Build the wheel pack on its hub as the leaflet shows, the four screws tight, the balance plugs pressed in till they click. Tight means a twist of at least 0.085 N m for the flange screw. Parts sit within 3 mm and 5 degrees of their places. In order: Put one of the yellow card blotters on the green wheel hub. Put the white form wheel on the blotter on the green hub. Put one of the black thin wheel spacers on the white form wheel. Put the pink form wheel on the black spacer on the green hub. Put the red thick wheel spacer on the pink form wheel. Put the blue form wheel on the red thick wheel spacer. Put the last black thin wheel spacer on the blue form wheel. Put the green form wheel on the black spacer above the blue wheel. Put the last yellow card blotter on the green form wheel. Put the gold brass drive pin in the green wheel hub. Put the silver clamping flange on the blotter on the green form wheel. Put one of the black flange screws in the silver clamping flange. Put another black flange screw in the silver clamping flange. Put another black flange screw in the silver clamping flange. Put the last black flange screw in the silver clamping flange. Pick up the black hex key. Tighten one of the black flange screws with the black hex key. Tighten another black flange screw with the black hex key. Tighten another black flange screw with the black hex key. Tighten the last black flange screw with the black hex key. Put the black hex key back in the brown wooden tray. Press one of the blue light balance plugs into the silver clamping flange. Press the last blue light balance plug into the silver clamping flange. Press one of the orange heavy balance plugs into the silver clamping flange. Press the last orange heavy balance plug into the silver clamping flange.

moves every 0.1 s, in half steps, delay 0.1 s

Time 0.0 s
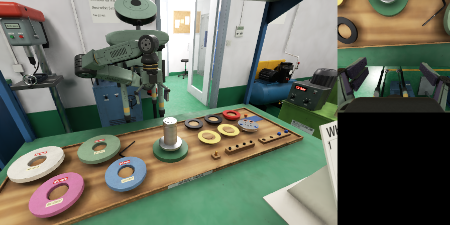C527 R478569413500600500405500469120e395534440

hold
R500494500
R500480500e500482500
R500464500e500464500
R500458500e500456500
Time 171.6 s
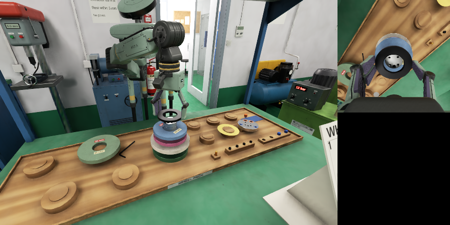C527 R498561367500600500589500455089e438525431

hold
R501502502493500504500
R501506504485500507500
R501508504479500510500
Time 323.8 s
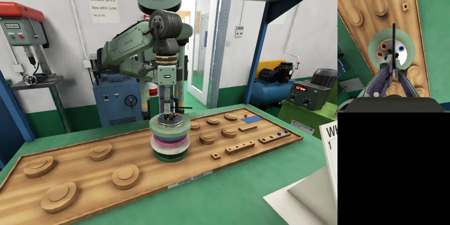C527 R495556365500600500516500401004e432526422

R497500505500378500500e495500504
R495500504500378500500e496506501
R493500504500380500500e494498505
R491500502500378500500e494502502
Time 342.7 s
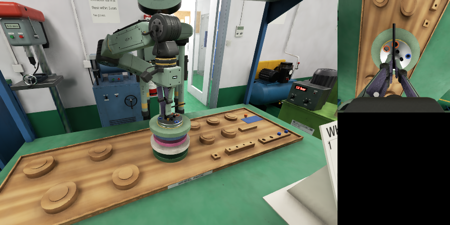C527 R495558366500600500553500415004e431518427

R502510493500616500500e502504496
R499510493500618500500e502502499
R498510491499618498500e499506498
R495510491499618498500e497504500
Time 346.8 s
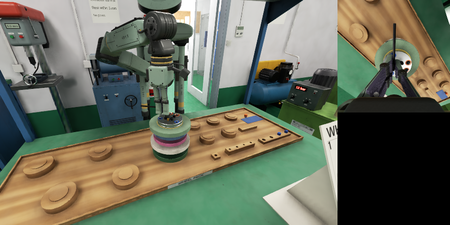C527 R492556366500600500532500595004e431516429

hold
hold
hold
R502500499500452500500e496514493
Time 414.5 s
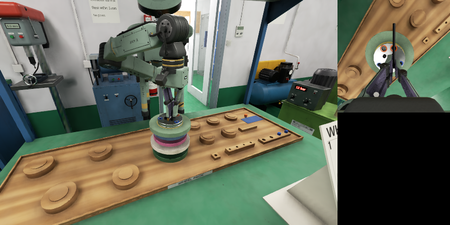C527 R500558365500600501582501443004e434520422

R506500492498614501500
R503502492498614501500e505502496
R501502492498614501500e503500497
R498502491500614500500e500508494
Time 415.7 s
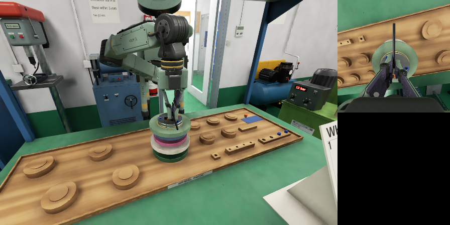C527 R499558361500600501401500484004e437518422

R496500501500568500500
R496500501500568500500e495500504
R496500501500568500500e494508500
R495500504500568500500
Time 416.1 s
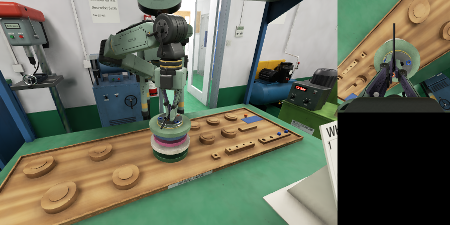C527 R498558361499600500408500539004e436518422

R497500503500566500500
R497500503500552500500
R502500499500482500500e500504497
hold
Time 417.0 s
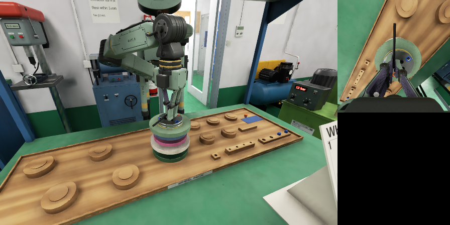C527 R498558362499600500419500559004e435518423

R498500501500522497500
R500500503500514500500
R501498502
R501494502
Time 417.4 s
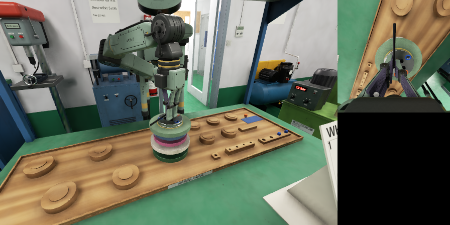C527 R498558362501600500426501568004e435517424

R501490502
R500486503
R498488501
R499488498
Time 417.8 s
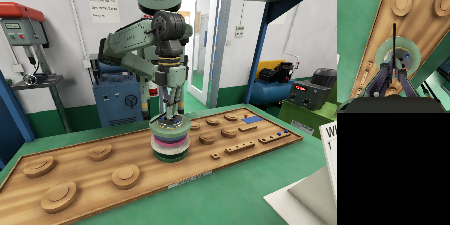C527 R498556362500600500426500567004e435517424

R499490498
R500494500
hold
hold
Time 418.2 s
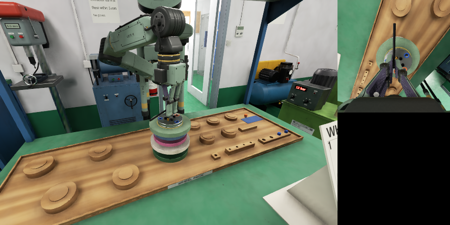C527 R498555362501600500426500567004e435516424

R497492500500496500500
R494486500500490500500
R489480499501472502500e503496500
R482482497503452503500e500502500
R472488498504432502500e495516494
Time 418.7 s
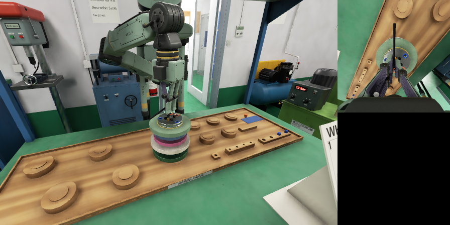C527 R496552362500600500420500560004e436516424

R463496497504418502500e488524495
R462502499503412503500e486528493
R463504500504410505500e488526495
R462508499502408506500e486522499
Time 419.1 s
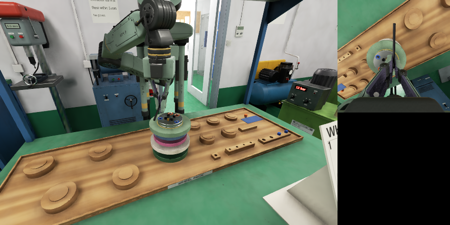C527 R489551362498600502400498508004e433520423

R461508497502408506500e485506510
R462508499502408506500e483496517
R463508497500408506500e479504515
R465508499498408504500e474508519
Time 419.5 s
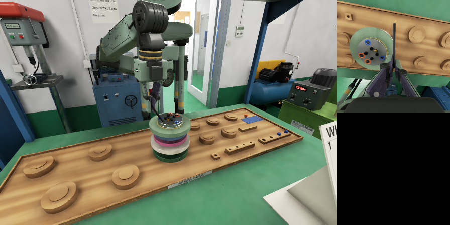C527 R482552361494600502413495451004e430522425

R465508499500410506500e474500528
R462506499498410507500e473506526
R462506496497410505500e469522522
R462508496497408503500e465522527
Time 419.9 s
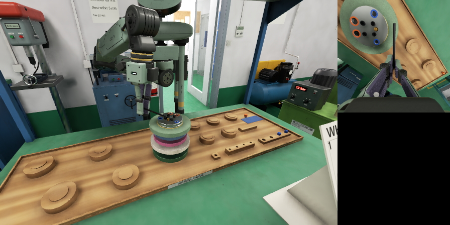C527 R473554361490599494471492405004e425524429

R463510497497410503500e468506536
R463518497497408503500e465518536
R465530499496412501500e462538530
R468556496496418501500e462538535
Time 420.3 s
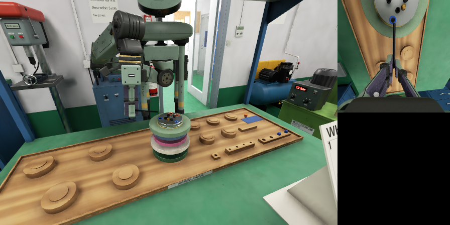C527 R465556360495599487537490408004e418528436

R470580496494424500500e463546534
R473600497496434498500e466568524
R476612497497442500500e469584519
R483608499497454500500e476574518
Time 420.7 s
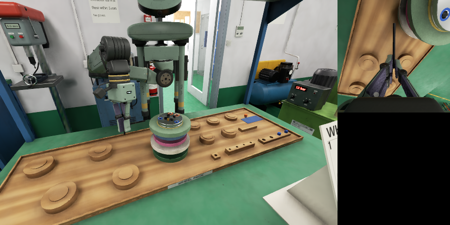C527 R459572359504598483580487442004e410539442

R487594500497464500500e483558517
R493566501499480498500
R497544503500492500500
R498524501
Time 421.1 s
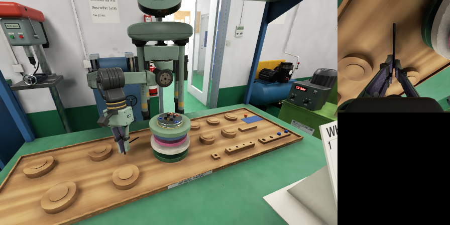C527 R456593359509598483593486466004e406552446

R500512500500498500500
hold
R500500500500500500540
R497500500505500503500
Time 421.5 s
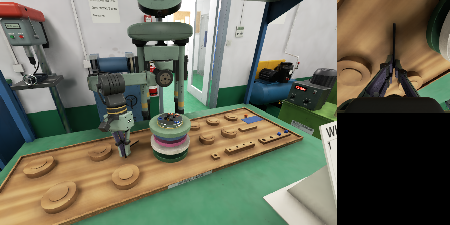C527 R456596359509598483593486467004e405554446

R497498500510500505500
R497498500511500506500
R497498500511500506500
R496498498511498506500
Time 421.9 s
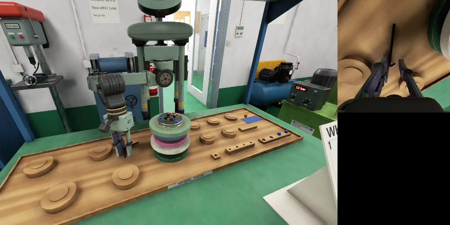C527 R455596359506599489594490467029e407553443

R497498497511500506500
R499498498512500505500
R497498500511500506500
hold
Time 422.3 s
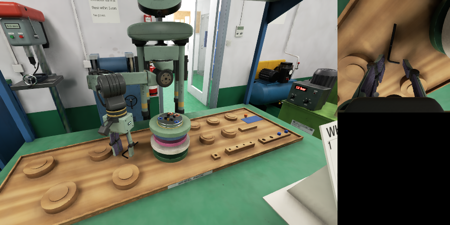C527 R454595359502600497594497466046e410550438

hold
hold
R502492499
R503482500502500499500
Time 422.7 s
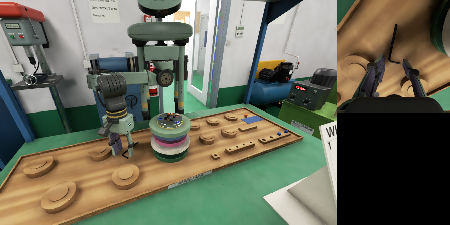C527 R454595359500600500594500466046e411549437

R510462502e508476493
R520440504500500500481e512458492
R535418507e520426493
R545406509e526420493
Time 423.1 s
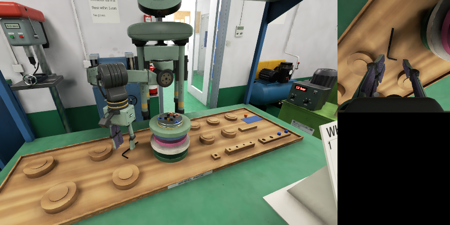C527 R457585359500600500594500467044e412544436

R556400510e532430485
R567406511e537444479
R580418513e543450473
R591430517e546458471
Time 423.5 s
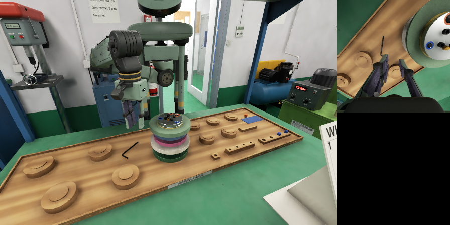C527 R470564361500600500594500466027e419529434

R604454519e549466465
R616474518
R623490520
R623500520
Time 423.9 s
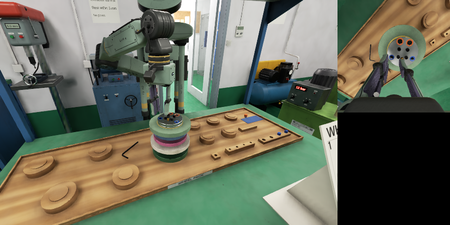C527 R493556365500600500594500466027e429521426

R619508522
R619516522e566494457
R614524518e565494462
R609530517e568500462
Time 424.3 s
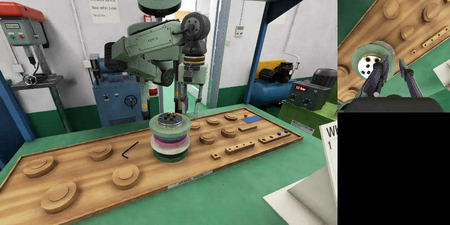C527 R519558370499600500594501466027e443520416

R609534517e572504464
R608534518e575504467
R612534517e583508468
R614534515e587512470
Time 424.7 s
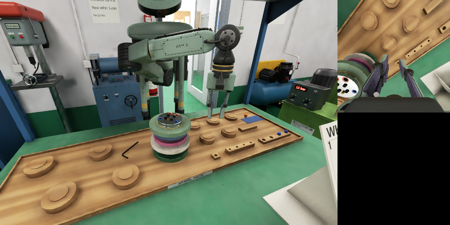C527 R543565373499600500594501466027e459520408

R615536517e591514474
R615536520e596514480
R615538520e600518485
R618540520e604520489
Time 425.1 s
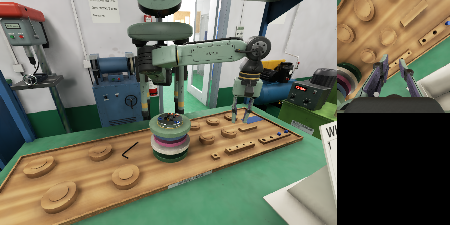C527 R567572377499600500594501467027e479523402

R618538520e605522496
R613536521e605524505
R616536521e608528512
R613536521e609528519
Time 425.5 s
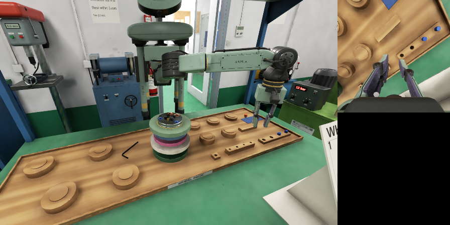C527 R592580382499600501594501466027e502528402

R605536520e600530524
R591532517e587530528
R564524510e565520523
R538514504e537510515
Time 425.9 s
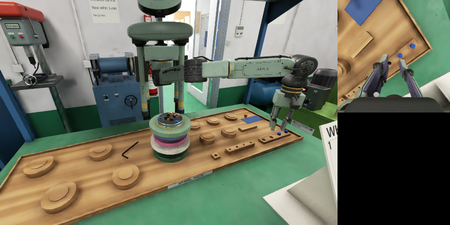C527 R613587386499600501594501466027e524534407

R516504500
hold
hold
R502508499
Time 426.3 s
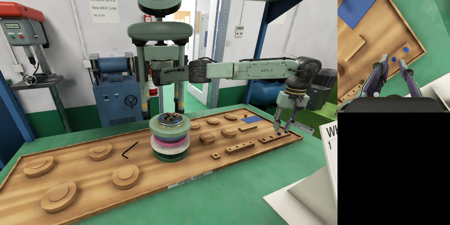C527 R617589386500600500594500466027e529535409

R502516499
R502524499
R502524499
R502520499
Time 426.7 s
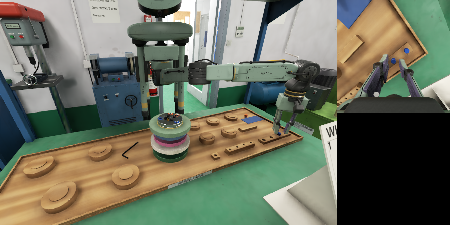C527 R617592386500600500594500466027e529537408

R503510500502500499473
R500504500
hold
R500500500
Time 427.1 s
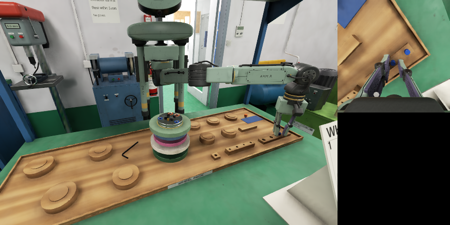C527 R617594386501600501594500466018e529538408

hold
hold
hold
hold
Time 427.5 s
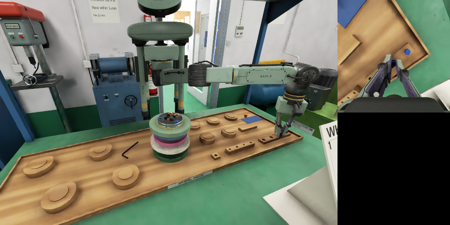C527 R617594386500600501594500466011e529539408

hold
hold
R501494502
R501488502
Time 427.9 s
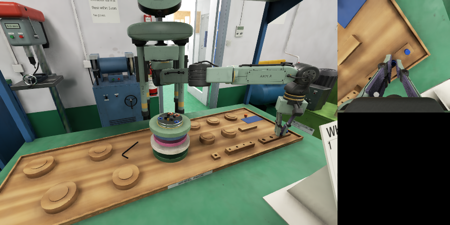C527 R617594386500600501594500466010e529538408

R498472501
R490458501500502500500e493474504
R468452496500506500500e468466493
R441456490500512500500e442466482
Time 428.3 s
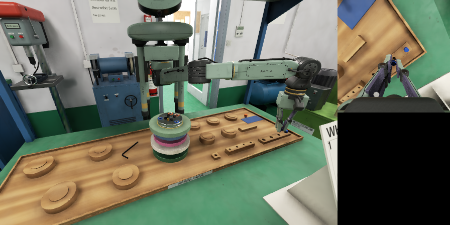C527 R616588386501600500594499465010e529536408

R413462485501520502500e414468474
R394464481501526502500e397468473
R384466482501528502500e385468477
R385468483501526502500e389470488
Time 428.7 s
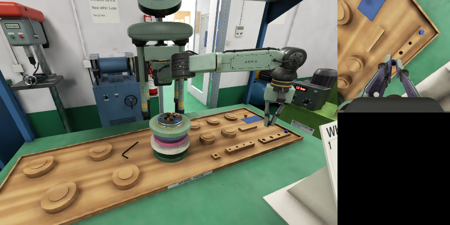C527 R597579383501600500588499452010e511528404

R381470481501528502500e389490488
R381470478503528503500e393502492
R380470477501528502500e395496501
R378470478501528502500e394486512
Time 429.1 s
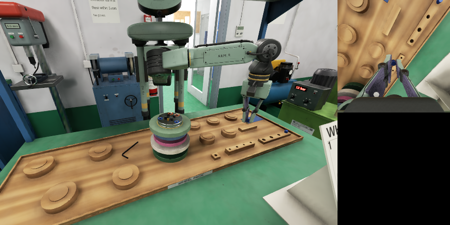C527 R572573379501600500576499435010e488525401

R381470481501528502500e399482521
R381470478501528502500e404482527
R384470479501528502500e411484532
R384468479503528500500e414486535
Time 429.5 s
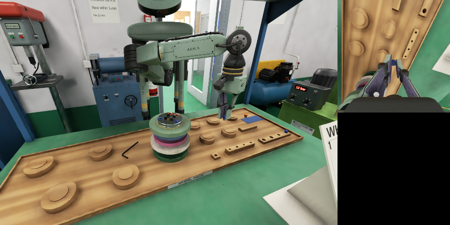C527 R550567376501600499563499423010e465521405

R381468478501528502500e418488539
R384468479501528502500e424488544
R385470480501528502500e430490544
R386472482501528502500e434492546
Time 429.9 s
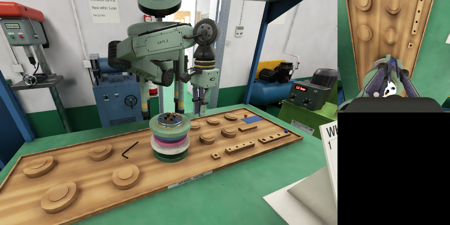C527 R522560371501600500544499410010e447519414

R384478482501528502500e437496546
R384484482501528502500e441500545
R399490484501522502500e452502539
R423498487498516501500e465502530
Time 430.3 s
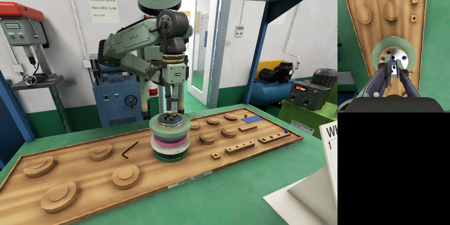C527 R498555367501600501525500403010e434518424

R454504492498510501500
R478506496
R493506498501502502500
hold
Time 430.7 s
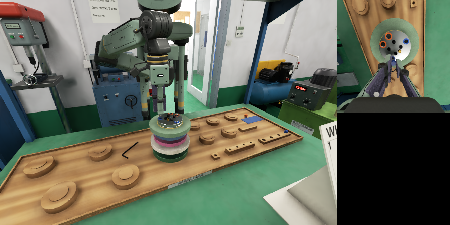C527 R489556366500600500519500402010e428519429

R501502502
hold
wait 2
R500502500
R500504500
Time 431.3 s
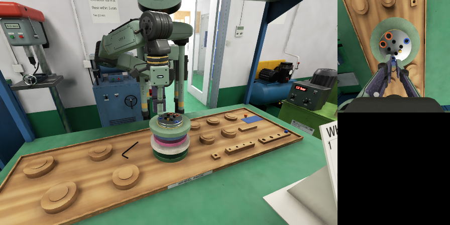C527 R489556366500600501519501402010e428519428

R500506500
R498506501497500500500
R498508501
R498508501
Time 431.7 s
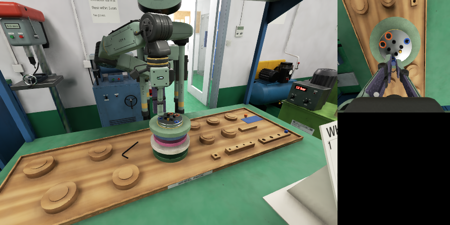C527 R489557366500600500519500402010e428520429

R500510500
R501512502
R501512502
R500512500
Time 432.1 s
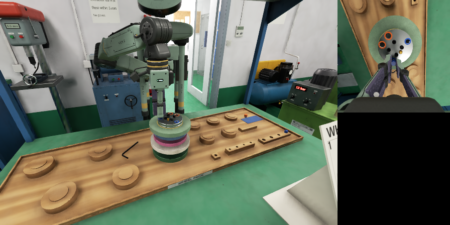C527 R489559366500600499519499402010e427521429

R500510500
R500506500
hold
hold
